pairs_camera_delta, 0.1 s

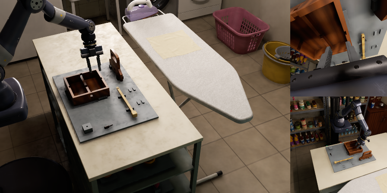R -262 -142 1849, 16 95 28, 94 -23 26, 38. Base. Camera 1198, -2 -77 -64

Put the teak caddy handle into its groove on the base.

position x=+29 y=-44 z=+9 rotation rx=+5.9 ry=-1.1 rz=+2.7 | base forward=+0 left=+0 turn_left=+0.0
